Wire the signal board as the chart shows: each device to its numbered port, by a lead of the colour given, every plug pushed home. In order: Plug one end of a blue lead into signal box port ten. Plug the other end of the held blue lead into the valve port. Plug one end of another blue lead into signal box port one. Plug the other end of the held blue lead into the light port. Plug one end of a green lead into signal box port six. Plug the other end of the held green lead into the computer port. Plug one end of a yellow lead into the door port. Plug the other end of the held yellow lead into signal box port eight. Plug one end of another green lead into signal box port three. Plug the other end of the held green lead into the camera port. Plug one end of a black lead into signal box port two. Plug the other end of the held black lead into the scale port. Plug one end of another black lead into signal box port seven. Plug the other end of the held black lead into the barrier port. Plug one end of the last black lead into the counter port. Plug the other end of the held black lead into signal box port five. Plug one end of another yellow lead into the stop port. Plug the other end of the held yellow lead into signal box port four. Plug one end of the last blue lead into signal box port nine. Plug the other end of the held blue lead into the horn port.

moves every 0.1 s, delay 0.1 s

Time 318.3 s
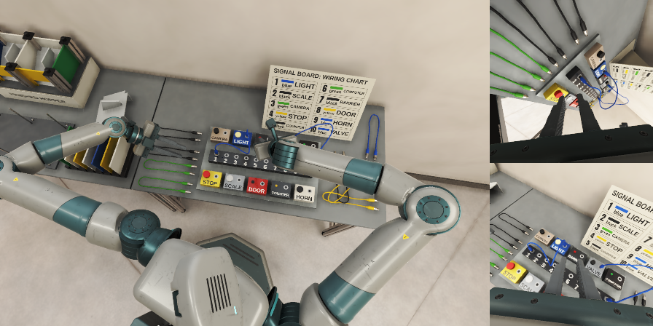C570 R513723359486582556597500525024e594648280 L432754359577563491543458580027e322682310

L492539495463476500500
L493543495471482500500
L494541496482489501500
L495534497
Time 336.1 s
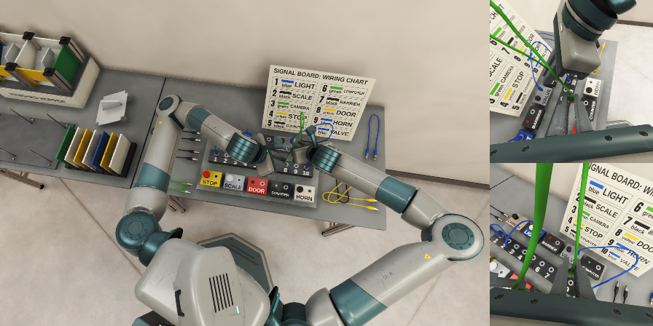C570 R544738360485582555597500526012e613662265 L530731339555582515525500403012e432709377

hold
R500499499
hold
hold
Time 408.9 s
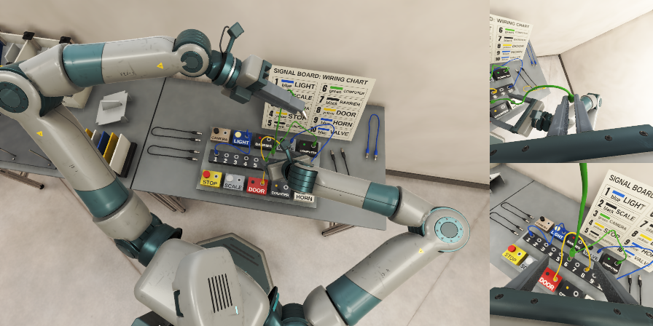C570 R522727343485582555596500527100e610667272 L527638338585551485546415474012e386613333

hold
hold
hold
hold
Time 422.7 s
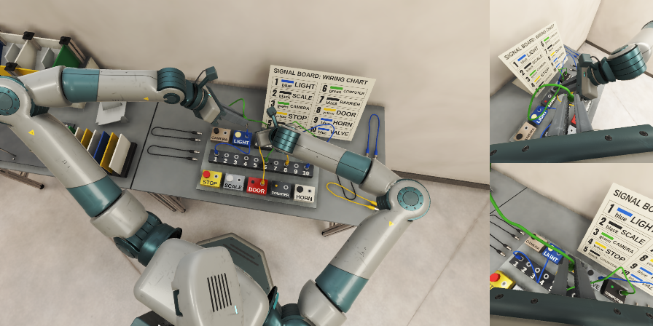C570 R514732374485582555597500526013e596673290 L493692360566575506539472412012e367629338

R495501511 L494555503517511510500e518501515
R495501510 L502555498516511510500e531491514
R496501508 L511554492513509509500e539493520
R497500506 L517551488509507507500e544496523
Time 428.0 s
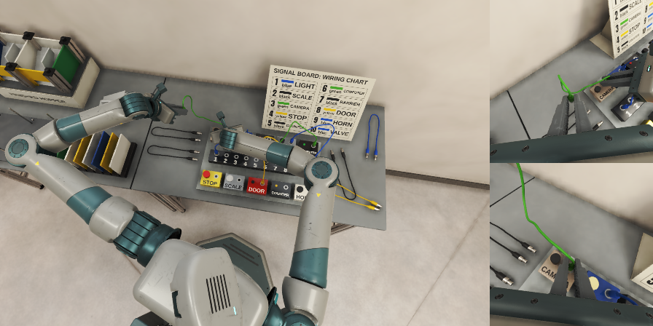C570 R472774396485581557597500525013e553700315 L433740399537582544576500435012e333691332

hold
R501503498 L500499500
R501497498
R501495498
hold
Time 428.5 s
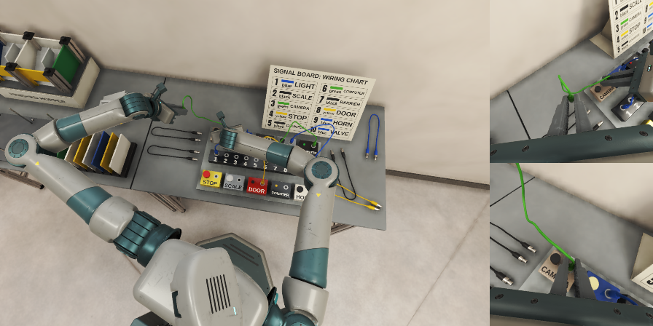C570 R472774396485581556597500525013e553700315 L433740400537582544576500435012e333691332

hold
hold
hold
hold
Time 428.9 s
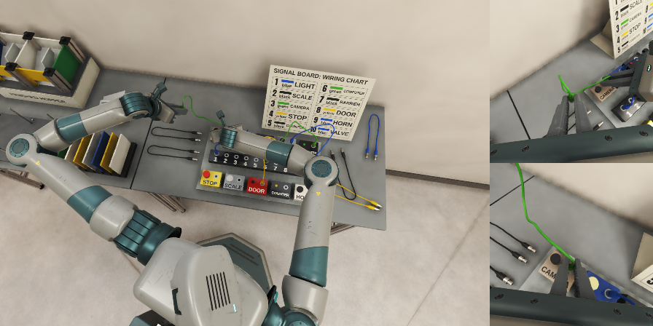C570 R472774396485582556597500525013e553700315 L433740400537582544576500435012e332691332

R500501498
R500507498
R501508498
R501507498
R501504498
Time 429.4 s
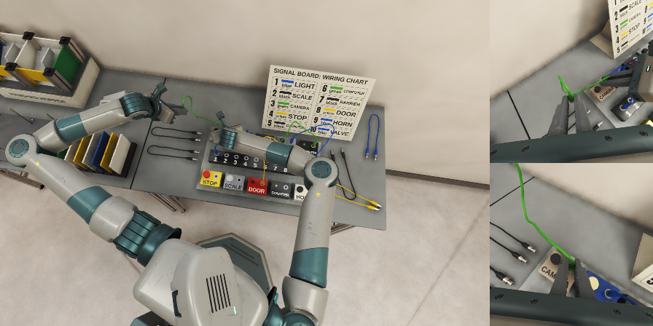C570 R472774396485581557597500525013e553700315 L433739399537582544576500435012e333691332

R501502498499500500511
R501501498
R501499497
R502490493
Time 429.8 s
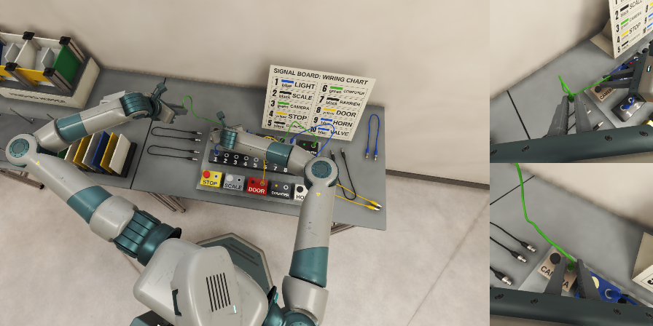C570 R472775396485582556597500525024e553700315 L433740400537582544576500435012e333691332

R503482486 L501498496
R506471478 L508499492500502500500
R509462470 L517500486500504501500
R515456464 L530500476500509501500e515442510
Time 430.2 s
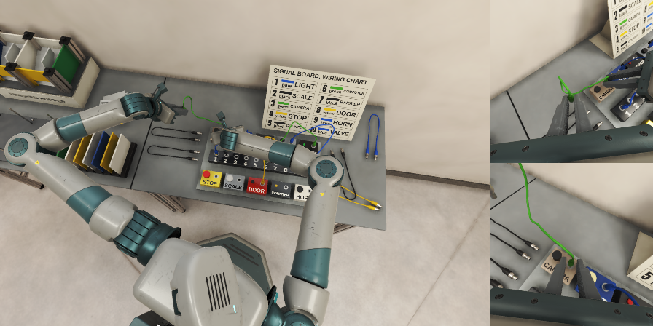C570 R473769392485582556597500525024e556697315 L434740399537582543576500435012e333690332

R522454460 L542501467500513501500e525437516
R531456459 L552502460499516501500e532440522
R539460460 L558503456499518500500
R545465461 L561503453498519500500
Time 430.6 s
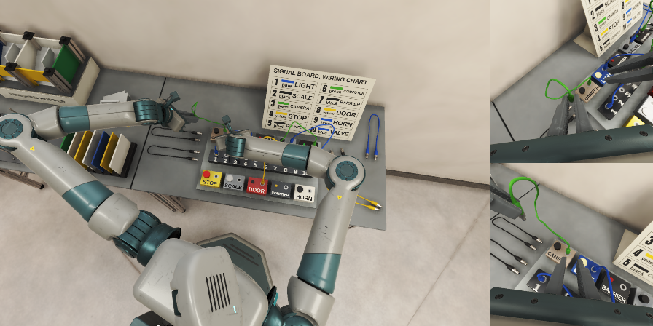C570 R480755380485581556597500525024e566687311 L447740389541583538567501425012e339669336

R548467462 L562503452498519500500
R549468462 L562505452499519499500
R550468462 L561508452500520499500
R550468462 L557519456500520498500
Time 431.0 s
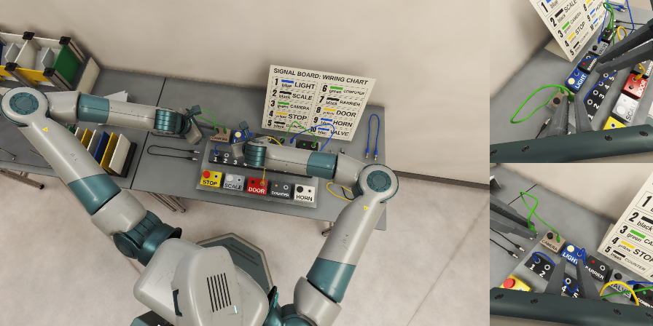C570 R496744368485581556597500525024e582678301 L467742375547584528550501413012e355653346

R550468462 L551532463500519498500
R550468463 L538545475500517498500
R549469463 L524553486500514498500
R547470464 L513549494500509498500
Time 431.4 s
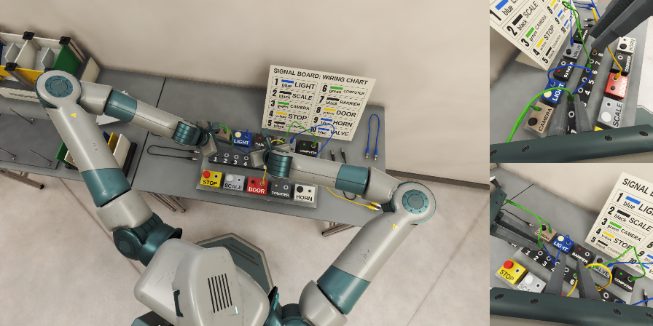C570 R512734356485581557597500525024e598671288 L482753364553583518531501405012e373652358

R544472466e536483449 L506539498
R537476471 L503524500
R529481478
R518488486
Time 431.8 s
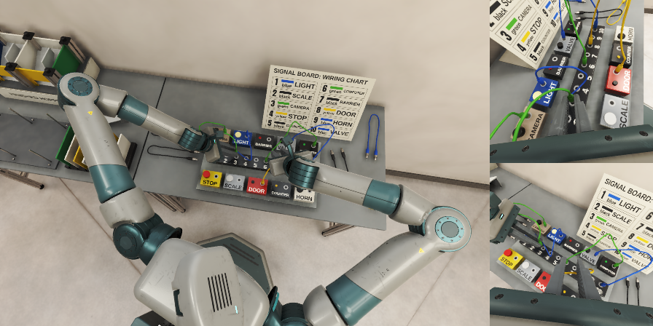C570 R525725346485581556597500525024e610666272 L485765363555582515526500403012e377663365

R509494493499500500500
hold
hold
hold
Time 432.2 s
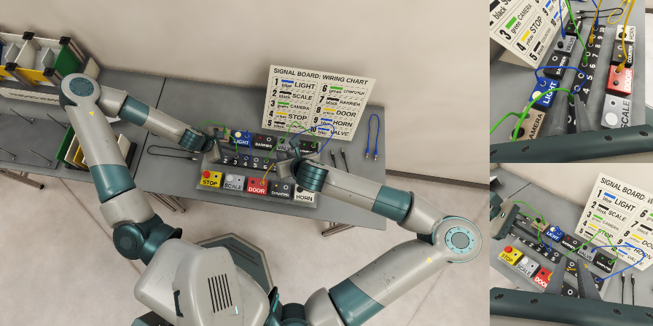C570 R528723344485582556597500525024e613665266 L485766364555582515526500403012e377664365

hold
L500504498
L500509498
L500511499
L500510499
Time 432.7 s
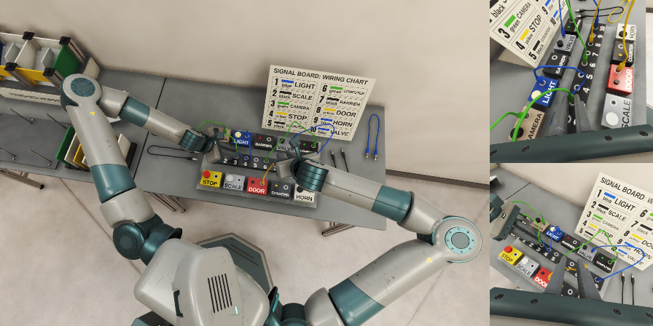C570 R528723344485582556597500525024e613664266 L485767364555582515526500403012e377665366

L500508499
R500499498 L500507498
L500506498
L500505498
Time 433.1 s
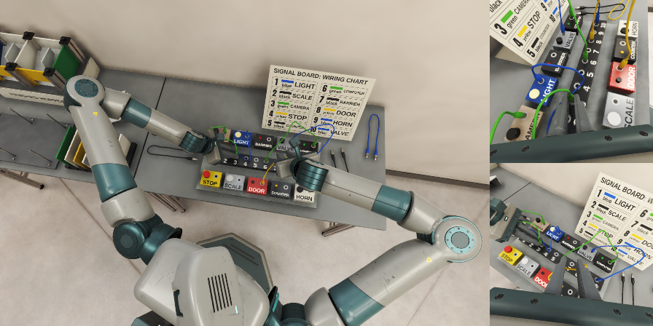C570 R528723344485582556597500525024e613664266 L485770364555582515526500403012e378668367

hold
hold
hold
hold
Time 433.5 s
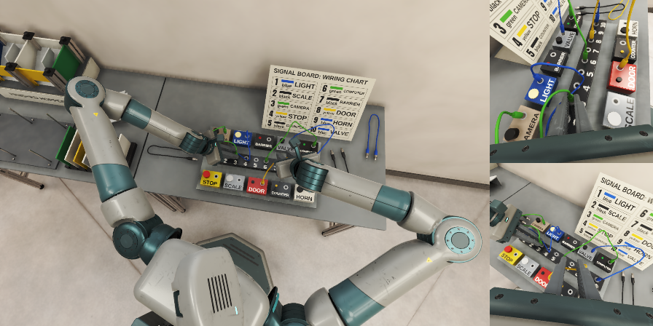C570 R528723344485582556597500525024e613664266 L485771364555582515526500403012e377670367

hold
hold
hold
L500506499
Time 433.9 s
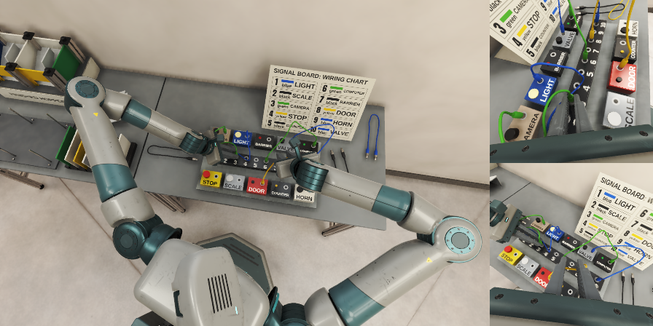C570 R528723344485582556597500525024e613664266 L485771364555582515526500403012e377670367

L500510499
L500513499
L500514499
L500513499
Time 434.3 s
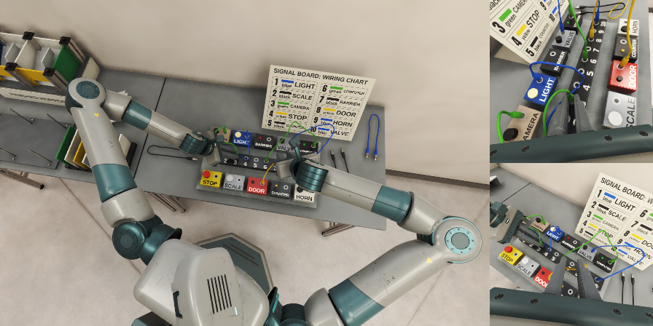C570 R528723344485582556597500525024e613664266 L485773364556582515526501403012e377671367

hold
hold
L499510499499500502500
hold
hold
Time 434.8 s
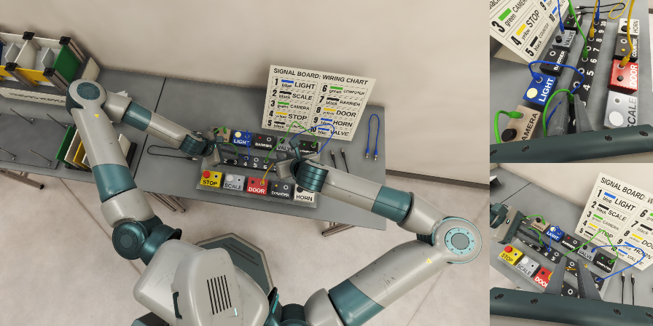C570 R528723344485582556597500525024e613665266 L485773364557581516526501403012e377673367

L499503499
L499497499
L500496499
hold
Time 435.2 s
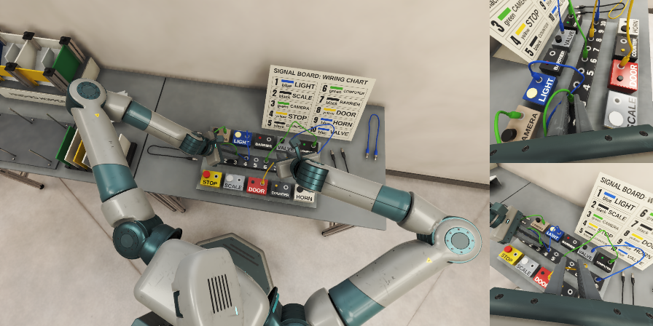C570 R529724344485582556597500525024e613665266 L485773364556582515525500403012e377672367

hold
hold
hold
hold
L499502498
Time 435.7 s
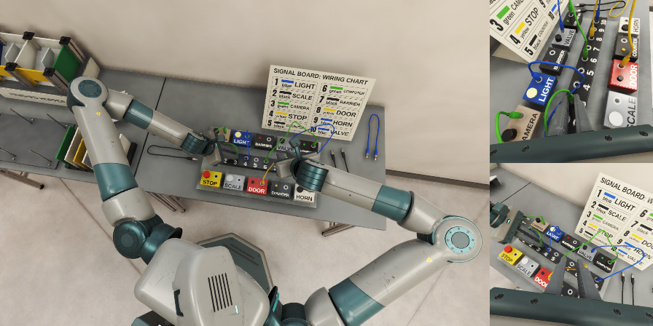C570 R528723344485582556597500525024e613664266 L485773364555582514526500403012e378671367

L499506498
L499508498
L499507499
L499505499
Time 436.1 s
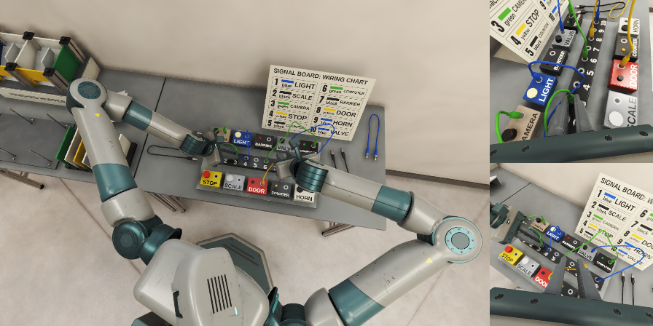C570 R528723343485582556597500525024e613664266 L485773364556581516526501403012e377672367

L499502499499500502512
L499501499
L499499499
L496489497
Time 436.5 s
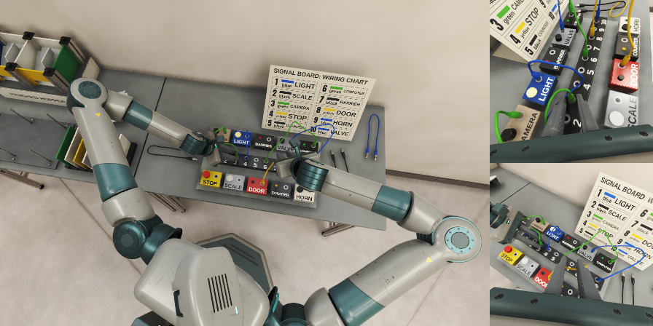C570 R528723344485582555597500525024e613665266 L485774364555582515526500403024e377672367

L492478496
L486465494499499500500
L482454494497496499503
L479451495488486495500
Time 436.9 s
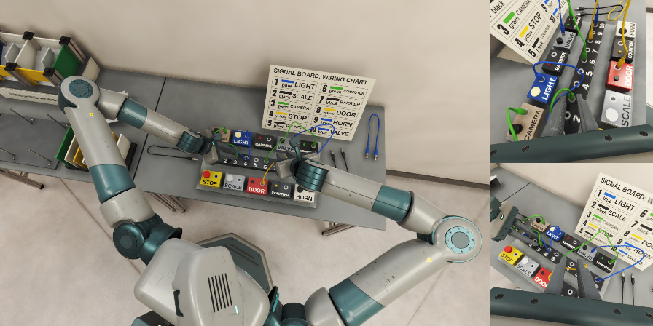C570 R528723344485582556597500525024e613664266 L482767363555582515526500404024e375667365

L478452496478475491500
L478456498470467489500
L478458499466463488500
L477461500464462488500e451515463
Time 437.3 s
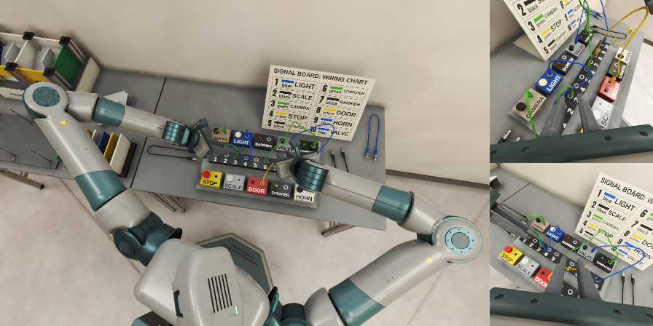C570 R528723344485582556597500525024e613664266 L474752362559580511549475417027e361659354

L475464501464462489500e448531463
L471471502464464490500
L468479502465466491500
L474488500473475493500
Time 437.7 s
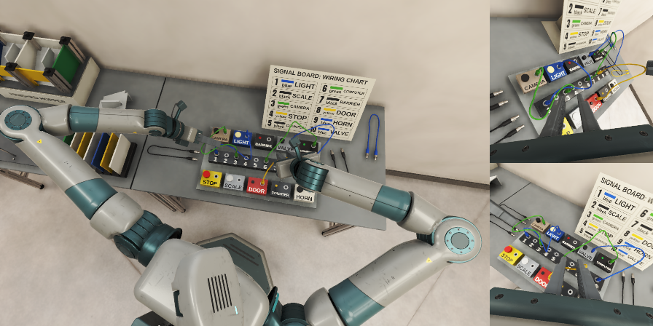C570 R528723344485582556597500525024e613665266 L466741363565576507571442460027e344667341

L484494499483486496500
hold
hold
hold
